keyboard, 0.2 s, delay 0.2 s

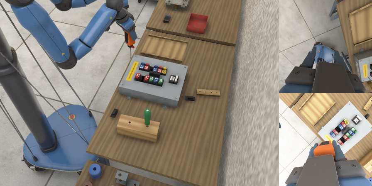R -43 827 1050, 28 93 22, 62 -1 -78, 46. L -110 936 1363, 0 100 0, 62 0 -78, 60. Base. Camera 1102, 0 78 63, 100 0 0

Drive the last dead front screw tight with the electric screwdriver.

R> a14 f4 s42 e5 x10
